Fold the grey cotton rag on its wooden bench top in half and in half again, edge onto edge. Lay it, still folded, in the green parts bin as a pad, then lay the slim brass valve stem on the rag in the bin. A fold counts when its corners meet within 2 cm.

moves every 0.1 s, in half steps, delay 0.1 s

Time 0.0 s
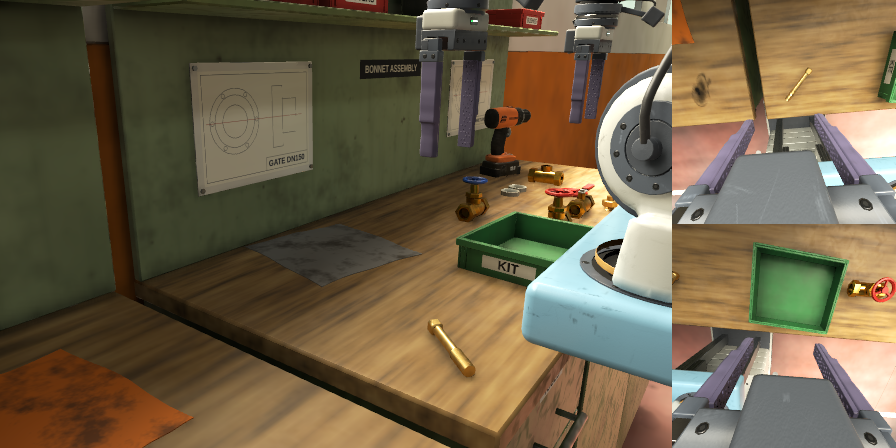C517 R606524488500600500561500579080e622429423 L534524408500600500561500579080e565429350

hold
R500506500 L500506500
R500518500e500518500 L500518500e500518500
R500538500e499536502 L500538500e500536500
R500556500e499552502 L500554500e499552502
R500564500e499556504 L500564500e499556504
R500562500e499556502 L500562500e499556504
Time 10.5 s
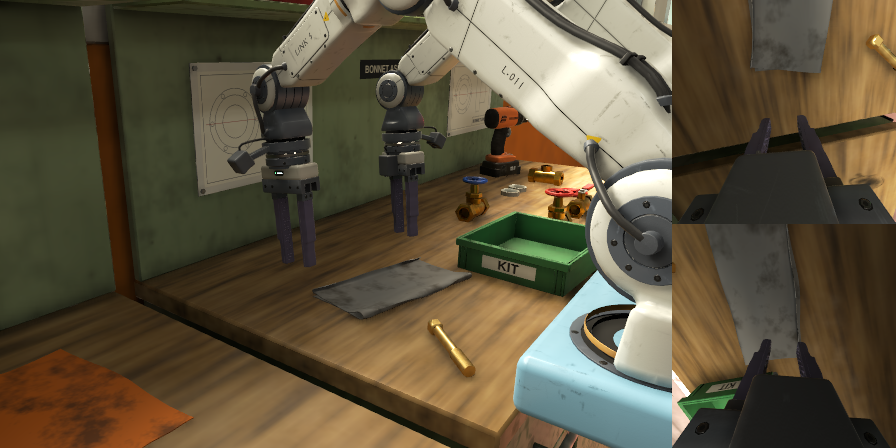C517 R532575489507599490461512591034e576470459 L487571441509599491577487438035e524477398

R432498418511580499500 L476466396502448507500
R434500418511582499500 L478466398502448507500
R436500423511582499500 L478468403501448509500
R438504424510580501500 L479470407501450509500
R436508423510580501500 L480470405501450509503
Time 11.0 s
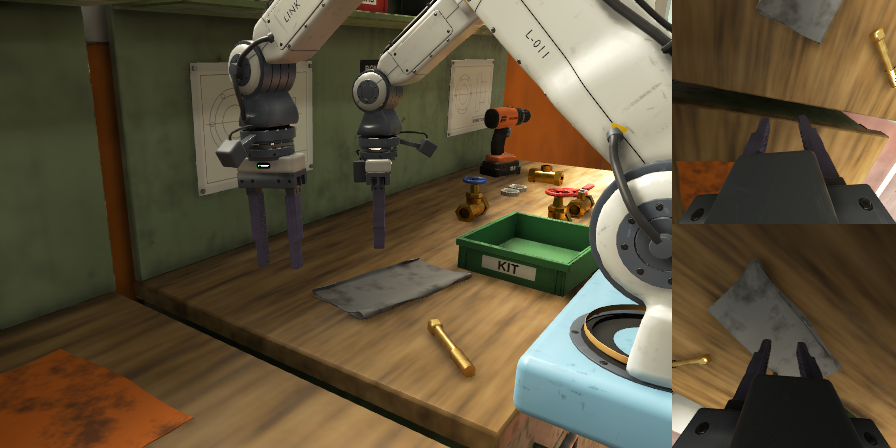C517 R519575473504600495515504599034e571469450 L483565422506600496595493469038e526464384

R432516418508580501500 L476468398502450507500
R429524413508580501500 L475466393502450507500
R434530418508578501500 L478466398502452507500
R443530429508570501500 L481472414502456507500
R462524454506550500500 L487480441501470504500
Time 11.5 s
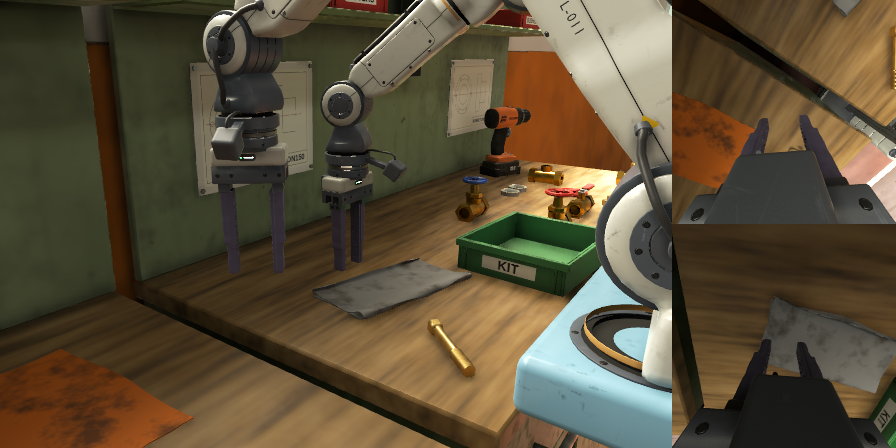C517 R506579457502600500564498577034e563473440 L478558401502600500600498503041e530456371

hold
L497496489
hold
hold
hold
R505520504
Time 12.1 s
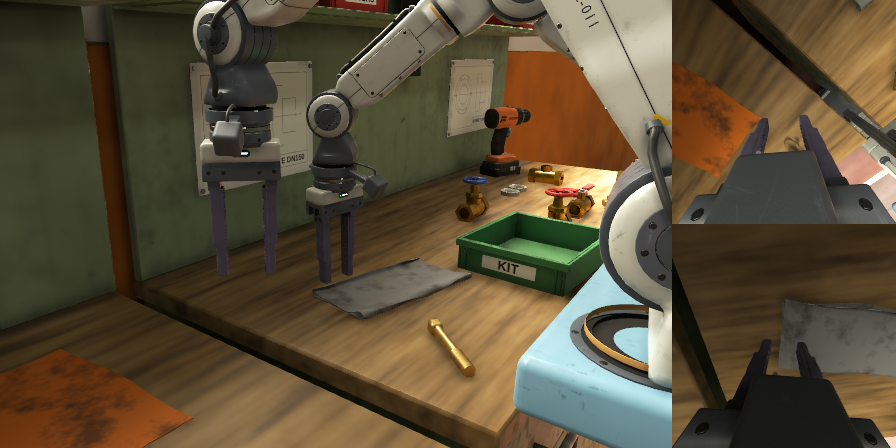C517 R502582453503600502576496565034e559476437 L477556396500600500599500513041e532454367

R508540507499500502500
R510558507
R506560506
R503552503
R502542501
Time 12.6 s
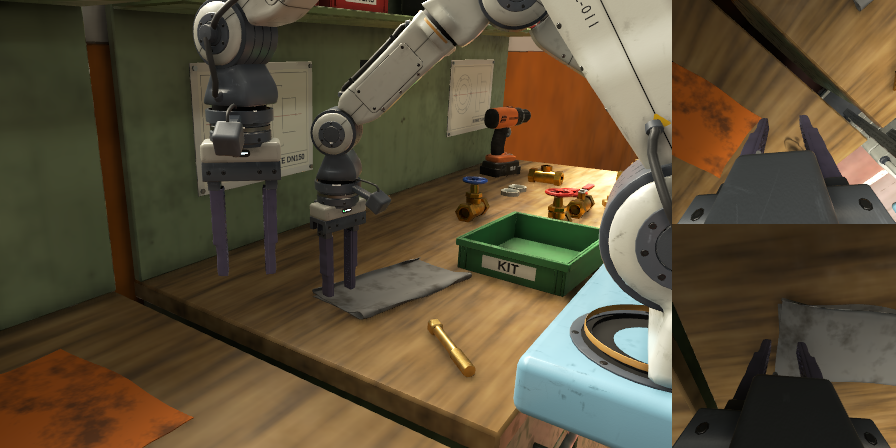C517 R503589454502600502576497565034e557479438 L477556396500600500599500513041e532454367

R500526500
hold
hold
hold
R504506501500500500494
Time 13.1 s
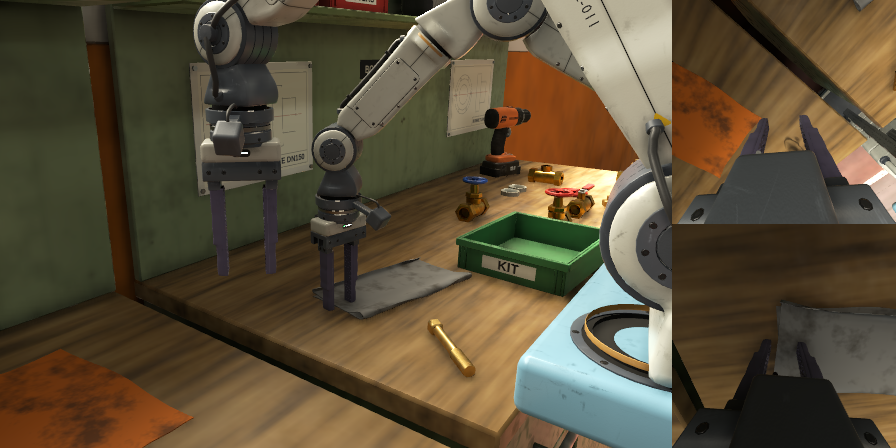C517 R503594454502600502576497565034e555481439 L477556396500600500599500513041e532454367

R507506504500500500484
R510506507
R512506508498500499491
R513506511
R512506508498500499495
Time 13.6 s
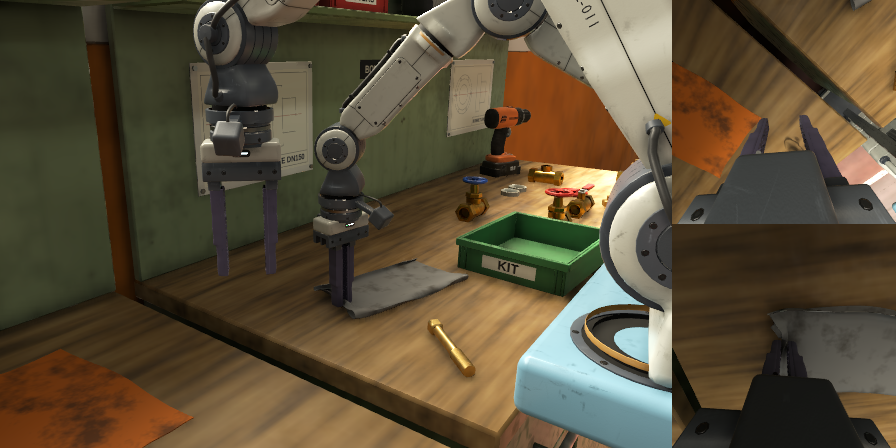C517 R504593455502600502576497565008e556481439 L477556396500600500599500513041e532454367

R510506507
R509508505
hold
R506504502
R506490502500500500500
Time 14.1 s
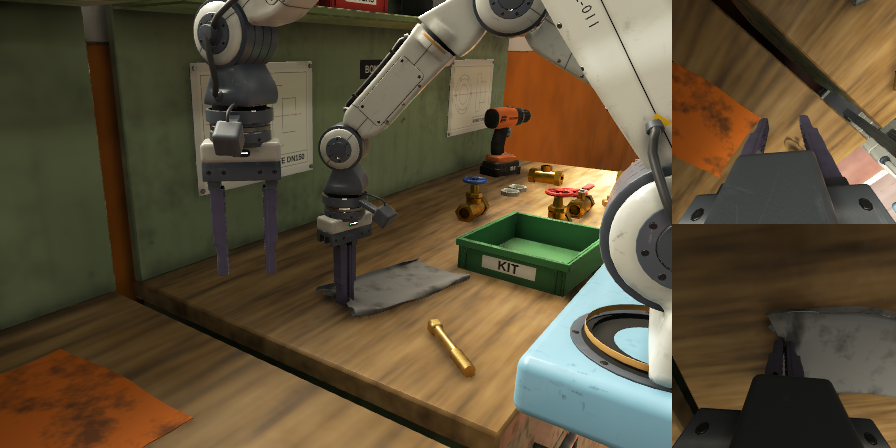C517 R506593456502600502576498565003e557480440 L477556396500600500599500513041e532454367

R506472502499500502500
R508448507497500503500
R512428510494500506500
R521422519490500512500
R530422524487500515500
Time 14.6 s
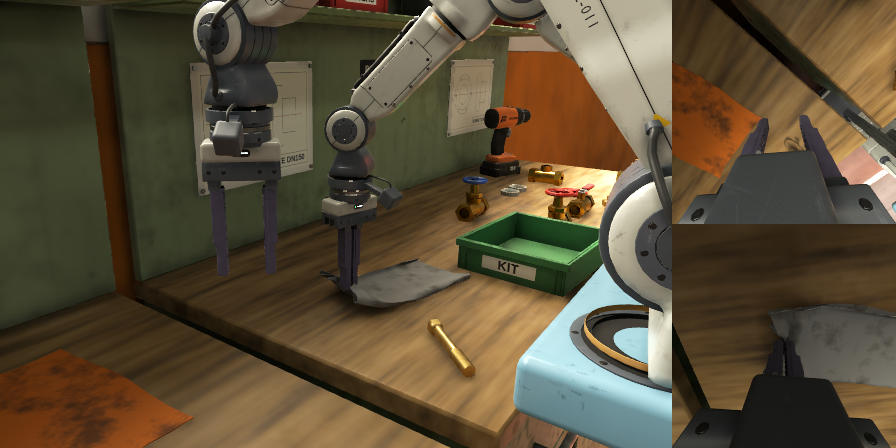C517 R507586457499600500576501565003e560476440 L477556396500600500599500513041e532454367

R533432527486500517500
R528444524487500515500
R520464517
hold
R505494504497500501500
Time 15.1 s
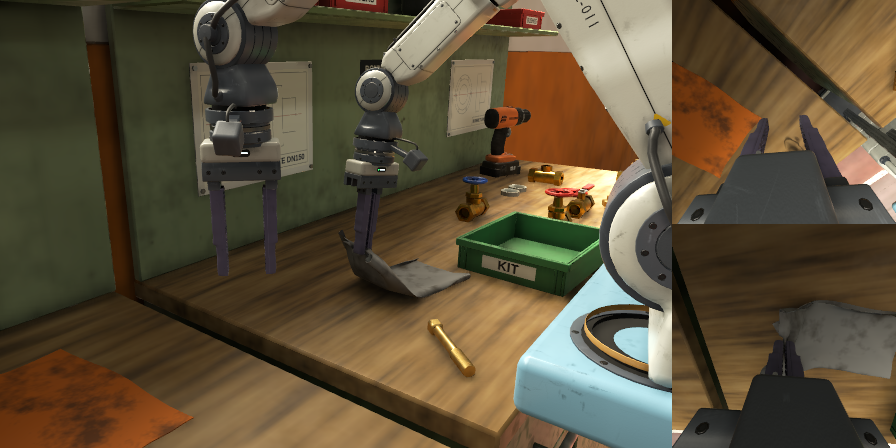C517 R513574461490599492575513564003e572466443 L477556396500600500599500513041e532454367

hold
R500500500
hold
R508498507499500504500
R522498522493500508500
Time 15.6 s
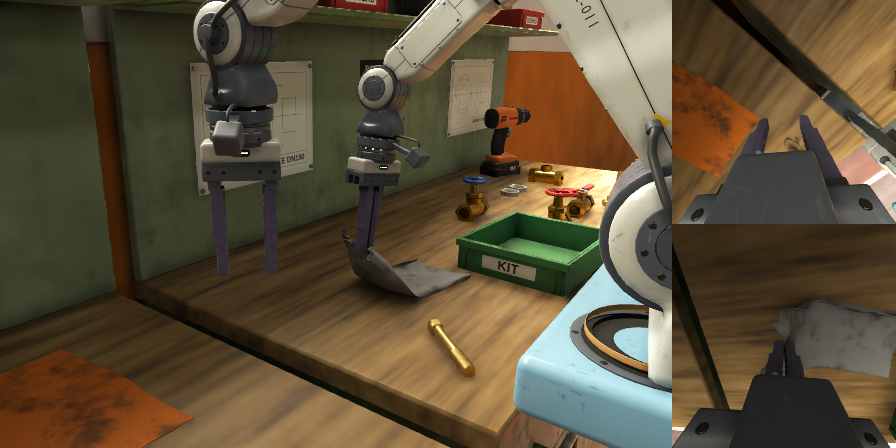C517 R513574462490599491575514564003e572465444 L477556396500600500599500513041e532454367

R540496540489500513500
R555496553484500518500
R565500560480500523500
R570506564477500526500
R571516562476500530500
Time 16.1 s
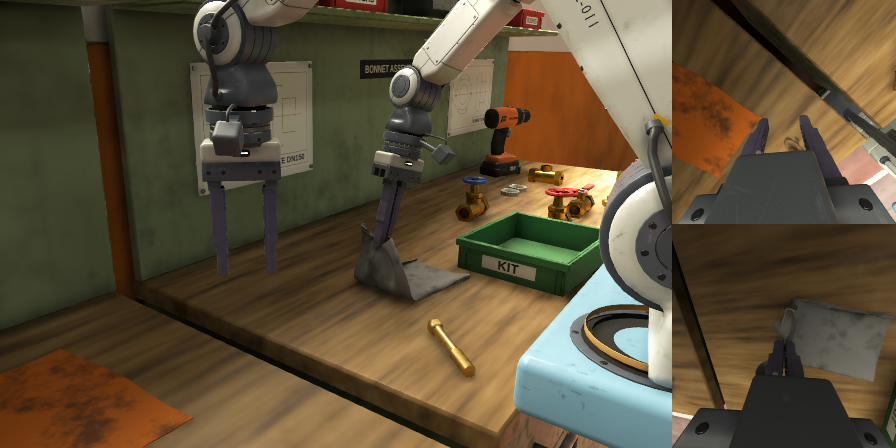C517 R522573470479596482573528562003e579463450 L477556396500600500599500513041e532454367

R567526559475500532500
R568536557475500532500
R566544557476500530500
R562546555476500528500
R558544550479500525500
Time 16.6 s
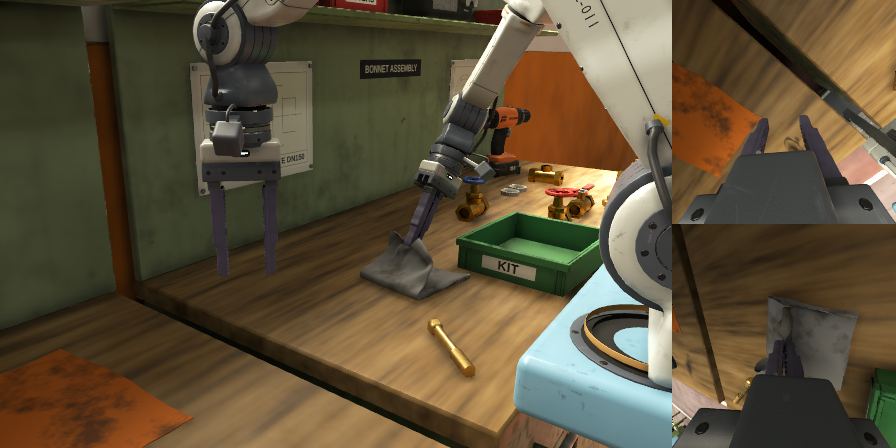C517 R536579482460585465565553555003e587466466 L477556396500600500599500513041e532454367

R549540543483500520500
R540534534488500517500
R528524524492500512500
R517514514
R508506507497500501527
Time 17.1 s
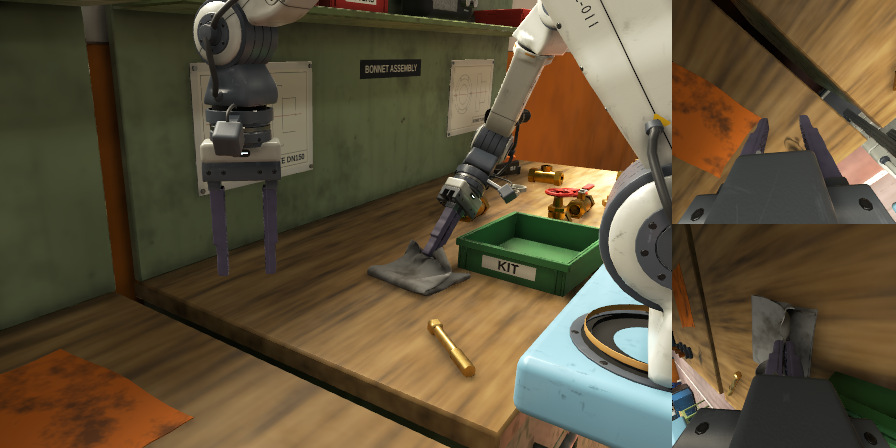C517 R544586490449575457557566549003e593477480 L477556396500600500599500513041e532454367

hold
R500500500500500500500
hold
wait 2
R500500500
R504498501501500498503
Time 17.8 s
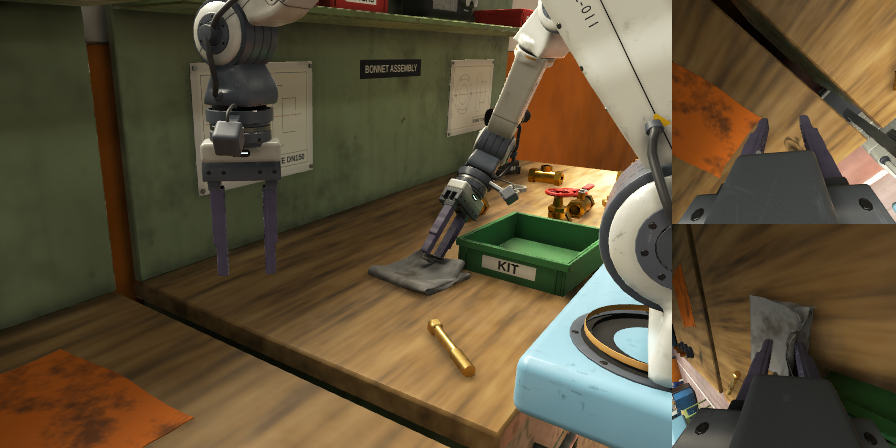C517 R545587490449574457557567548030e594478482 L477556396500600500599500513041e532454367

R515480511504500493500
R526462523511500487500
R531452522521500475500
R525456514530500463505
R511470499537500455500
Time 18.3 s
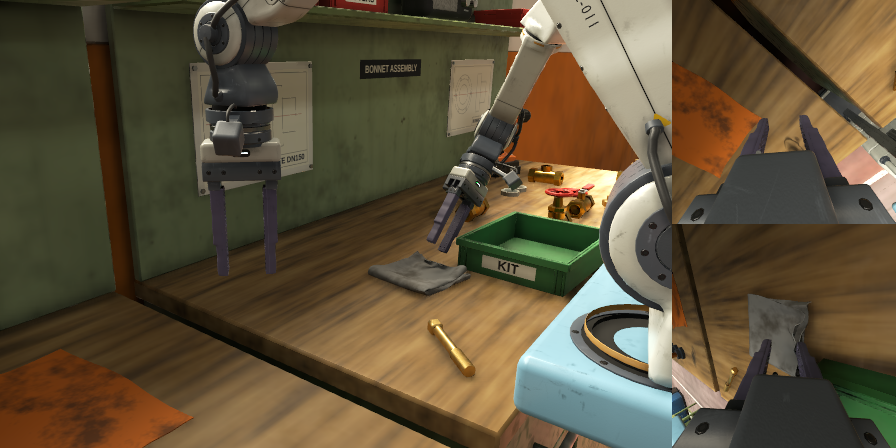C517 R548582493456581462562558553038e596473478 L477556396500600500599500513041e532454367

R498484487543500451500
R488494479544500449500
R484498476542500453500
R485498483532500466500
R490498491519500481503
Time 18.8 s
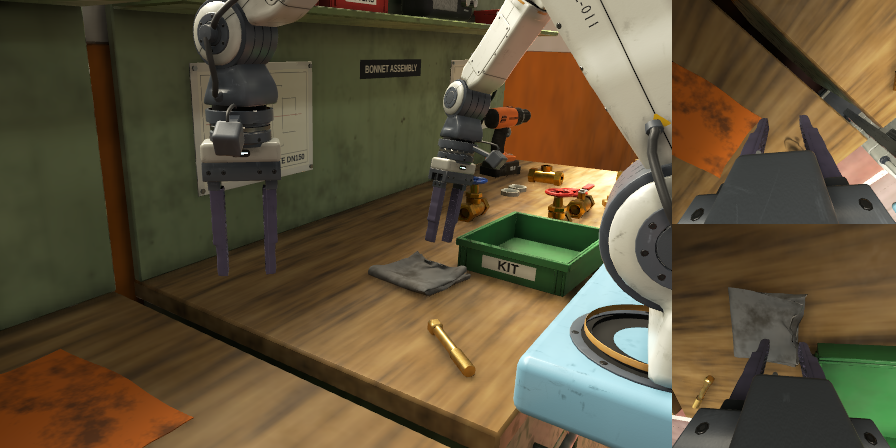C517 R548579490487598488575518564038e590462462 L477556396500600500599500513041e532454367

hold
hold
R500500500
hold
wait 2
R504524501
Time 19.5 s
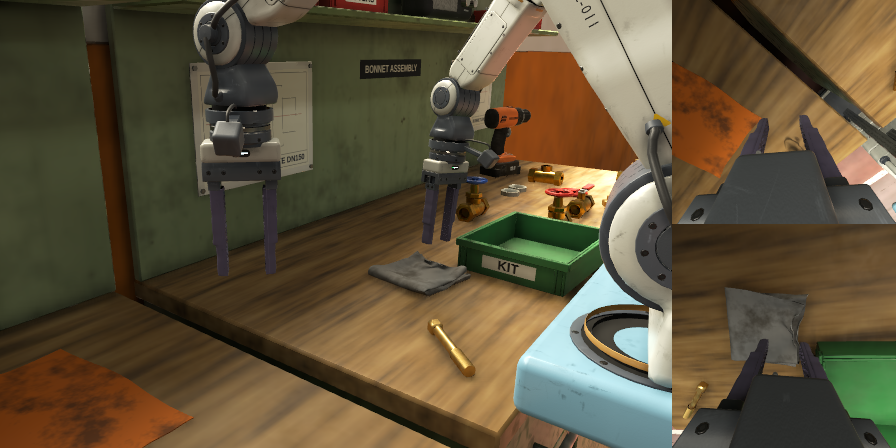C517 R547579489492599493576510565041e587462458 L477556396500600500599500513041e532454367

R507548504
R507568504
R505570506
R503562503
R503548503
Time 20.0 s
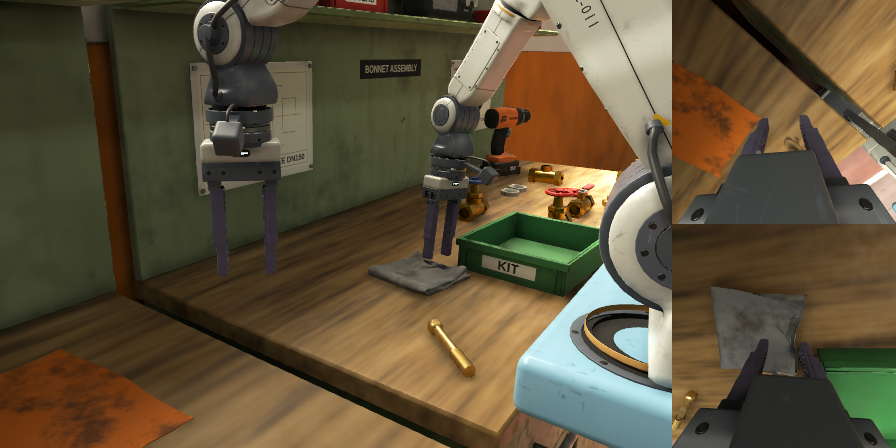C517 R548588490492599493576511565041e584466462 L477556396500600500599500513041e532454367

R502530501
hold
hold
hold
R495506496500500500491
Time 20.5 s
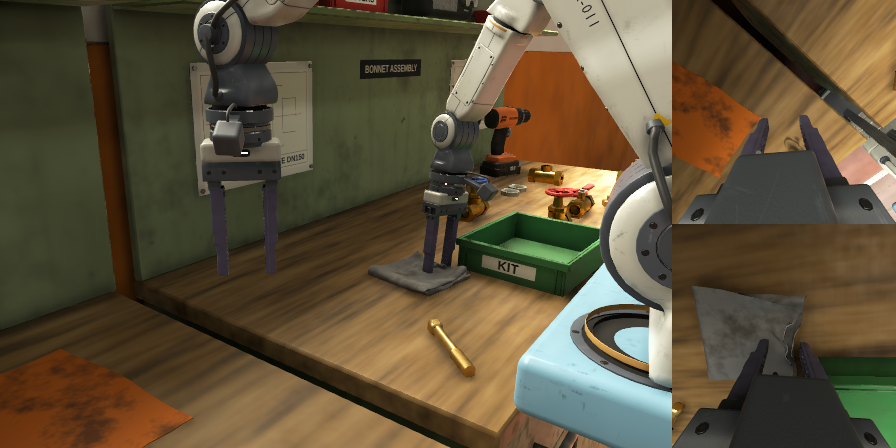C517 R548593490492599493576510565041e582469464 L477556396500600500599500513041e532454367

R492506493499500502480
R487506489
R485506487499500502490
R485506487499500502490
R489506488500500500494
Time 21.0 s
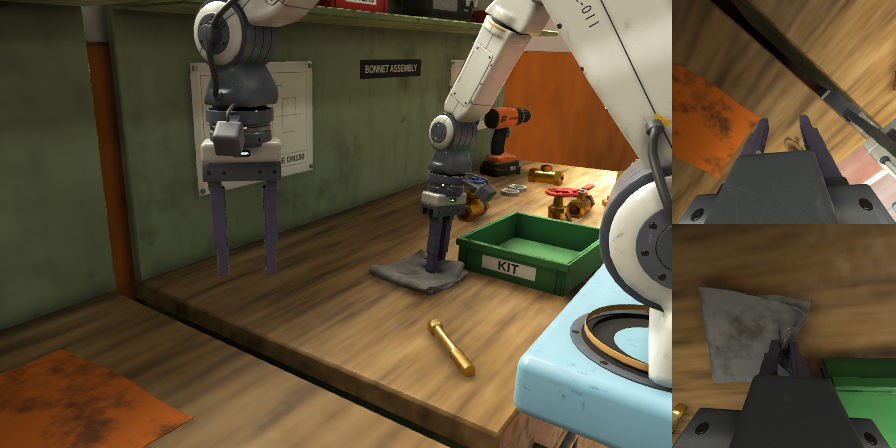C517 R547593489492599494576510565012e581469464 L477556396500600500599500513041e532454367

R490506491500500500494
R494506492
hold
R499504497
R499488497501500498500
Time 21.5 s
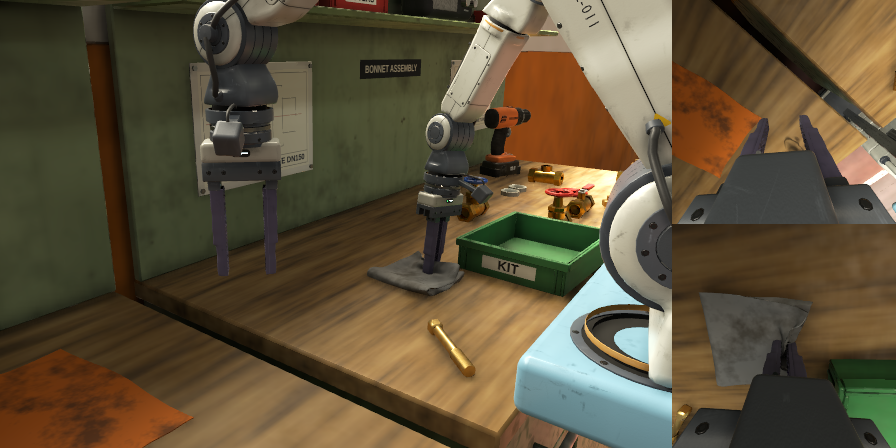C517 R545593488492599494576510565007e580469463 L477556396500600500599500513041e532454367

R499468497501500496500
R501438498504500495500
R502414501504500495500
R508396502504500495500
R515386505504500495500
